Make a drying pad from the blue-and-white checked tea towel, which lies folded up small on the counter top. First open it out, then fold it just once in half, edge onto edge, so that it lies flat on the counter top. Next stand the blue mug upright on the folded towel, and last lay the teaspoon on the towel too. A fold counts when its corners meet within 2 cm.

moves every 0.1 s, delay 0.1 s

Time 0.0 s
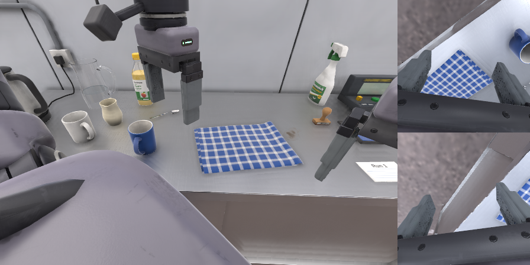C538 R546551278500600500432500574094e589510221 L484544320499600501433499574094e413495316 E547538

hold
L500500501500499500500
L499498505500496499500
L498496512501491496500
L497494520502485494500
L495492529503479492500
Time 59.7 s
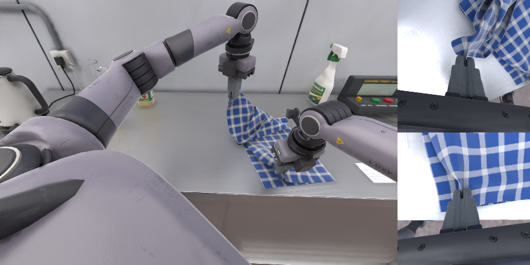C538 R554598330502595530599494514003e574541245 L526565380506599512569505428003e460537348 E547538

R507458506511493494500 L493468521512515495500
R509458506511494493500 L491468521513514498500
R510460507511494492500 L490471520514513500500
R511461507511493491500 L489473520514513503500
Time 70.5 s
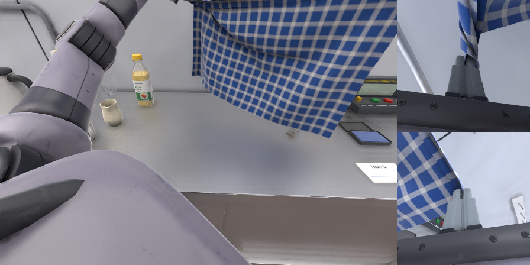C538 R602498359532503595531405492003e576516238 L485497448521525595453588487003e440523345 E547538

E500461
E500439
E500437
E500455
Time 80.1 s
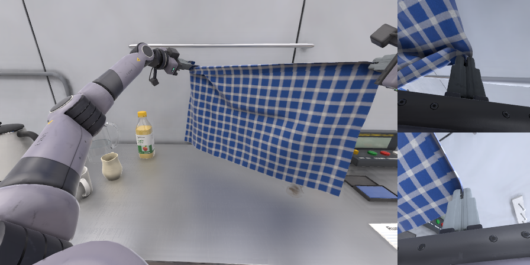C522 R602504359532503595531405493003e576522238 L488504443566514574446439558003e430531343 E547522

hold
hold
hold
hold
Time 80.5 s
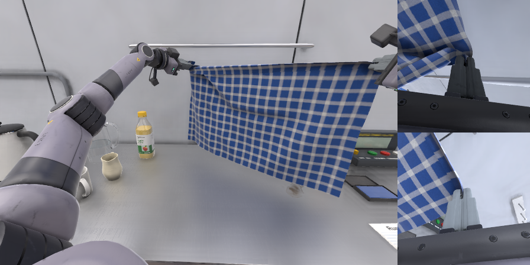C522 R602504359532503595531405493003e576522238 L488504443566514574446439558003e430531343 E547522

hold
hold
hold
hold
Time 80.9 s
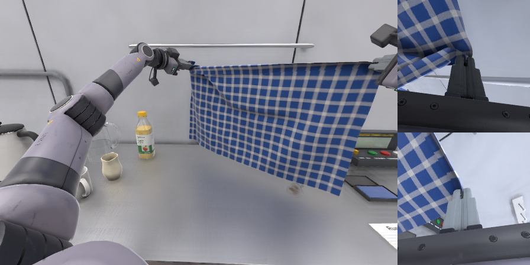C522 R602504359532503595531405493003e576522238 L488504443566514574446439558003e430531343 E547522

hold
hold
hold
hold
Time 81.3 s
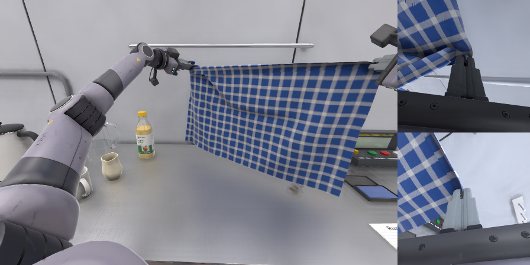C522 R602504359532503595531405493003e576522238 L488504443566514574446439558003e430531343 E547522

hold
hold
hold
hold
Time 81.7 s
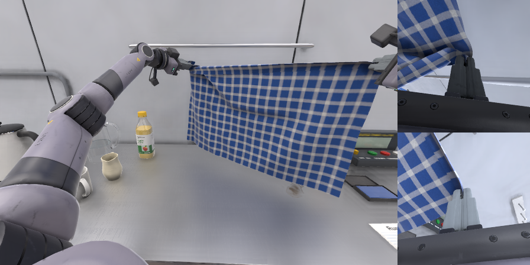C522 R602504359532503595531405493003e576522238 L488504443566514574446439558003e430531343 E547522

hold
hold
hold
hold
E500502
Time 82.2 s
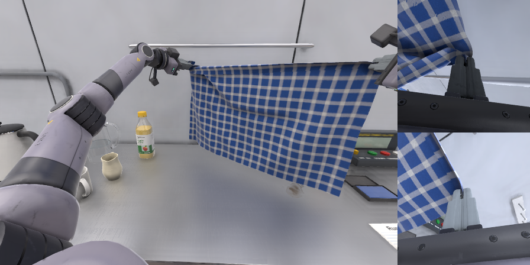C522 R602504359532503595531405493003e576522238 L488504443566514574446439558003e430531343 E547522

E496519
E489546
E482572
E480580
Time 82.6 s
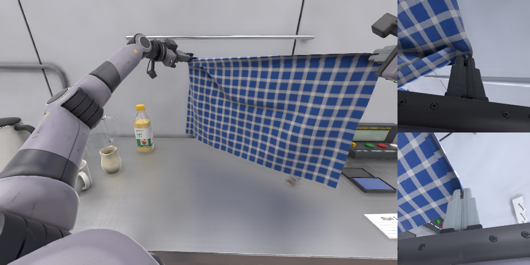C526 R600503360530503595531405493003e575521239 L485502443564514575446439558003e429530342 E546526

L496501501 E485563
hold
hold
hold
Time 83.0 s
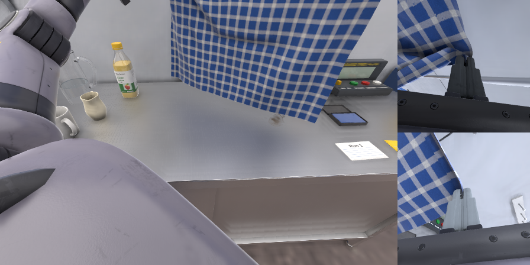C542 R590497369523503597532405495003e575515245 L470497442559514580442439554003e421524338 E542542

hold
hold
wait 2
R504502498499501501500 L496503500
R499514494495502502500 L495515495497498503500
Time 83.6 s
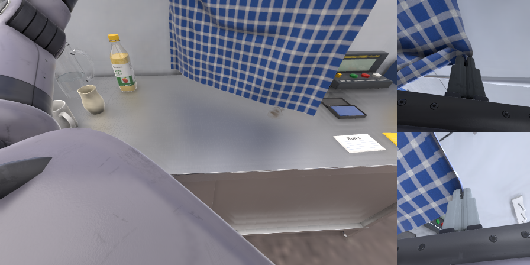C543 R590497369523503597532405495003e574514246 L469496442559514580441439553003e420524337 E542543

R494528489490502502500 L492529489493498505500
R490537483487502503500 L490537483491498506500
R487539479486501504500e519493483 L488540478490499507500
R485538474486500504500 L485539473491499507500
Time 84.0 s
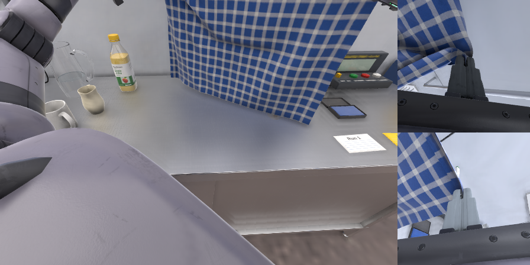C543 R586508364524518595535407508003e580513242 L467508437556525579445440558003e413527335 E542543

R483537471487500504500 L482537470491500506500
R482536469488500505500 L481535469492500506500
R482535469488499505500 L481534469492500506500
R483534469488499504500 L481534469491500506500
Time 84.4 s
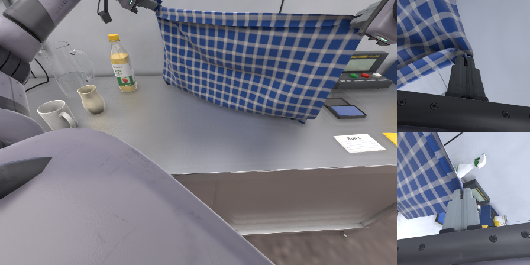C543 R579523352522535591541412524003e588511234 L460523425553539576450443565003e401535328 E542543

R482534469488499504500 L481534468491500506500
R482535469488499505500 L481535468491500506500
R482535469488499504500 L480535468491500506500
R482535468488499504500e507499490 L481535468491501506500e485518480
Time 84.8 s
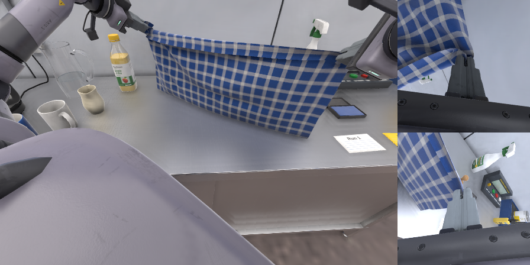C543 R571538340517551584546420539003e593511229 L452538412549552570454447571003e392542320 E542543

R482534469489499504500e506499491 L481534468491501506500
R482534469489499504500 L481534468491500506500
R482535469489499504500 L480535468491500506500
R482535469489499504500 L481535468492500506500
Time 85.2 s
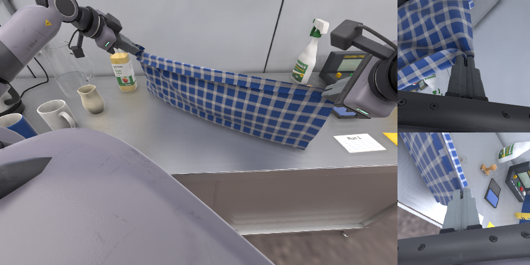C543 R563552327513564576549430552003e596511225 L444551399544563563458452577003e386549312 E542543

R482534470489500503500 L481535468492500506500
R482534469489500503500 L480535468491500506500e491514476
R481534469489499504500 L480534468491501506500
R481532469489499504500 L481533467492501506500
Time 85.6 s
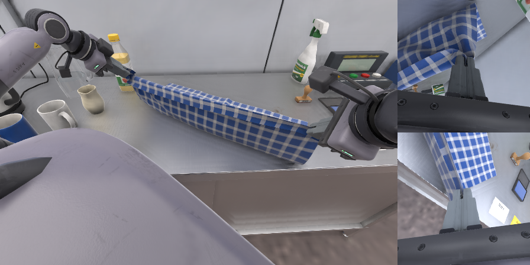C543 R555566314509575565552441562003e598514224 L436566387539574556462458582003e381554301 E542543

R481532469489499503500e500504502 L480533466492500506500
R481531468490499503500e499504503 L480531467492500506500
R481530467490499503500 L479531466491500506500
R481528468490499503500 L480529466491500506500e496505473
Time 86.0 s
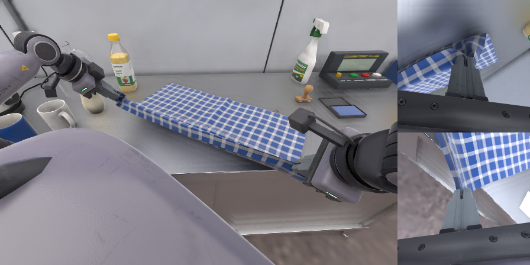C543 R547579300504585553553453570003e598516225 L428579373532582547466464587003e378558289 E542543

R480527467490499503500 L479528465491500506500e497504473
R481523469491500502500 L481523468493500505500e498503473
R484517473493500502500 L483517472494500504500e498501475
R487512478495500501500 L486512477495500503500e499501480
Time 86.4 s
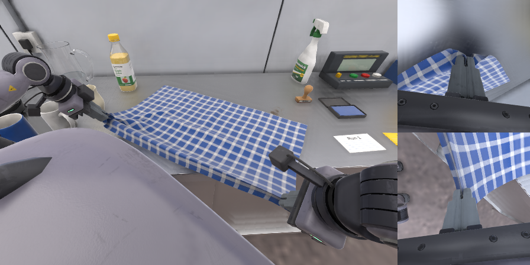C543 R539590287501591542554465576003e598519227 L420590359526589538468471590003e376560277 E542543

R489510481495499501500 L489509481496501503500
R493505489 L493504489
hold
L500500500
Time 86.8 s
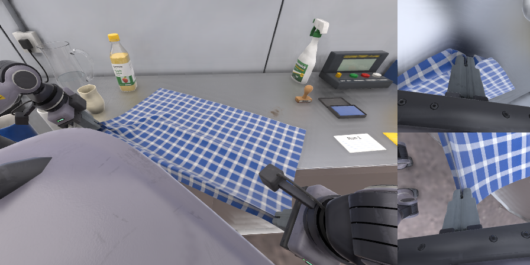C543 R535593281499593537554469578003e597520228 L416593353523591534469474592003e376560270 E542543

hold
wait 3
L506503500
L512506500
L515507500
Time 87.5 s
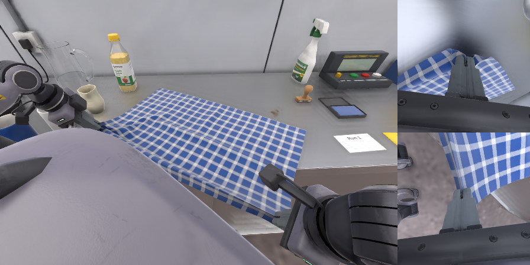C543 R535593281499593537554469578003e597520228 L417593353523591534469474592003e376560270 E542543

L514507500500500500537
L509505499
hold
hold
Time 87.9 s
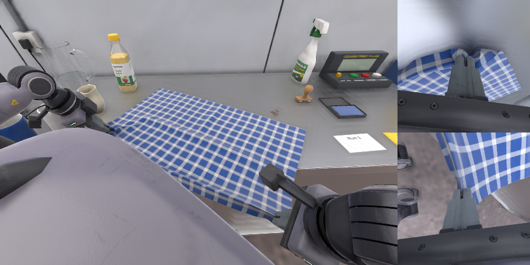C543 R535593281499593537554469578003e597520228 L422596353523591534470474592003e376560272 E542543

hold
hold
L500497500500500500503
L498485496e500501498
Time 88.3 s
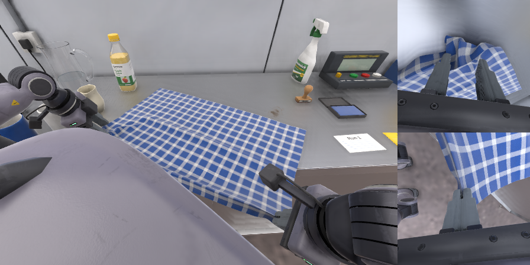C543 R535593281499593537554469578003e597520228 L422596353523591534470474592040e376560272 E542543

L497472493500500500509e500499499
R500500499 L501461493e499495506
L507456496500500500508e498491515
L512460499e499490522
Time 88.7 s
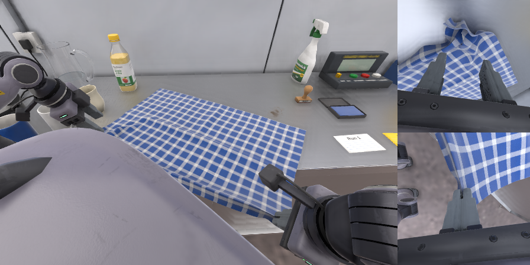C543 R535593281499593537554469578003e597520229 L422586351523591534469474591052e376559273 E542543

L514468502e500490524
L510482502
L504494501
hold
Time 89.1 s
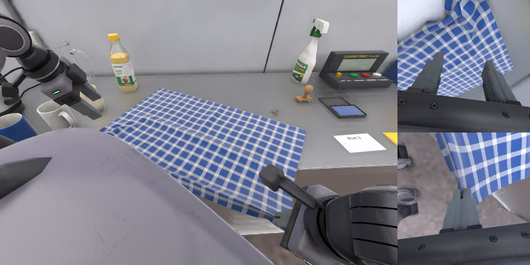C543 R535593281499593537554469578003e597520228 L426572351522591534469474591060e375555281 E542543

hold
L503499502500515503504
L504497504501529506508
L505497505502536507500e503496517
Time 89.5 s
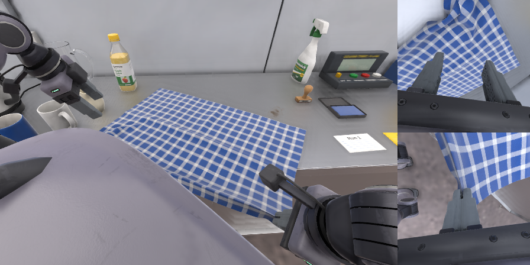C543 R535593281499593537554469578003e597520228 L427572351524592531483473595060e375555282 E542543

L505497504502536508511e503496518
L505497504502536508500e504495520
L504497504501536508504
L504497504501536508500e503486518
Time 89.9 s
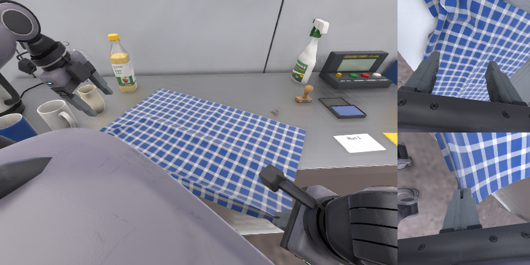C543 R535593281499593537554469578003e597520228 L429571353527594520535471589075e377553289 E542543

L503497504502536508504e503485516
L503497504502536508500e504484516
L503497504502536508504e505485517
L503497505502536508500e505484516
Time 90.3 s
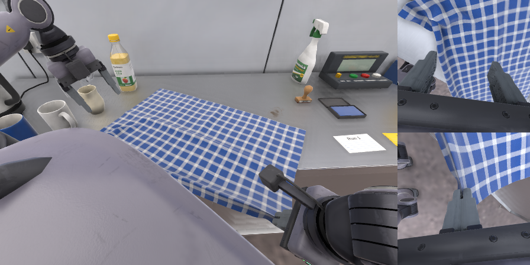C543 R535593281499593537554469578003e597520228 L430570354523597508578477558083e378547296 E542543

L503497505502536508504e506486517
L503497505502536507500e507488516
Re500499500 L502498505502536507503e507490515
L502497505502535508500e508490514
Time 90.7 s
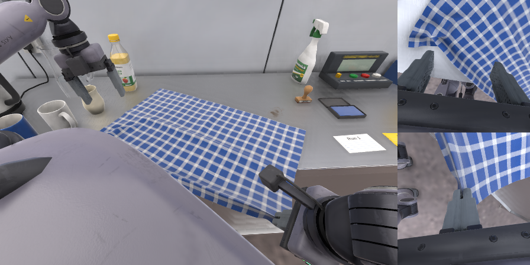C543 R535593281499593537554469578003e597520228 L431569356514599501599486509090e381542303 E542543

L502497505502536508504e509492515
L502496506502535508500
L502497505501533507500
L501498503501521504500
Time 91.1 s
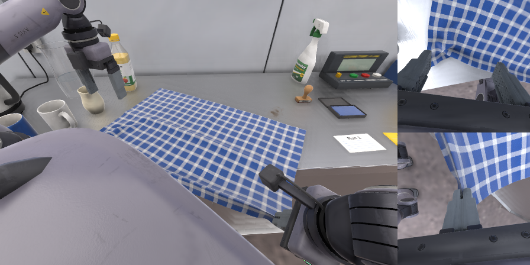C543 R535593281499593537554469578003e597520228 L432567359502600500591498459094e384538309 E542543

hold
L500500500500501501500
hold
L500501501500500500500
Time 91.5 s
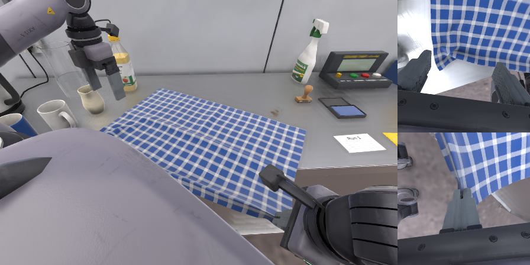C543 R536593281499593537554469578003e597520228 L432566359499600500585501447094e386538311 E542543

hold
hold
L517504499500503500500
L534508499500507500496
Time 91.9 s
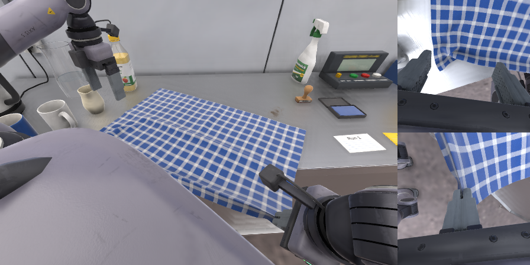C543 R536593281499593537554469578003e597520228 L432567359499600500585500447094e386538311 E542543

L547511499500510500500
L551512499500511500494
L552513499500511500504
L554513499500511499500
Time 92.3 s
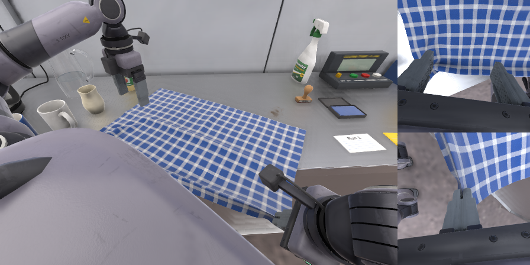C543 R535593281499593537554469578003e597520228 L452571359499600500576501435088e393539321 E542543

L553513499500511499500
L553513499500511499496
L553513499500511499500
L554513499500511499494e542506523
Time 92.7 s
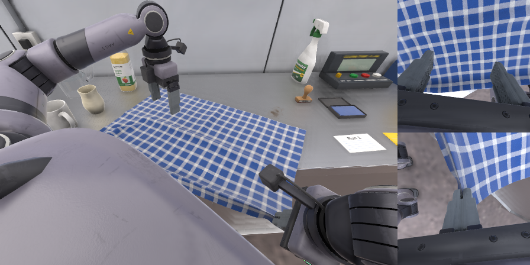C543 R535593281499593537554469578003e597520228 L475577358500600500565500424088e407542333 E542543

L553513499500511500500e544506520
L553513498500511500500e545505517
L553515497500512499500
L552515497500511499500
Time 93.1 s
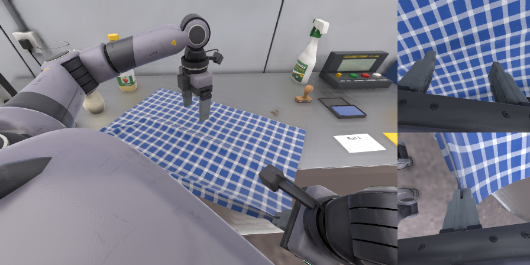C543 R535593281499593537554469578003e597520228 L497582357499600500551500414082e426545342 E542543

L551516496500511499500
L552517495501510500503
L551518494501510500500
L550519493500510499500
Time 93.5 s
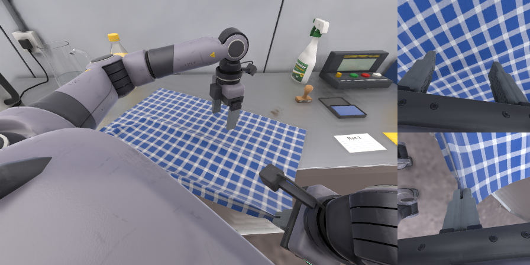C543 R535593281499593537554469578003e597520228 L519589355499600500537500407082e446547345 E542543

L546519494500510499500
L539520495500509499495
L527522497501506500500
L516524498
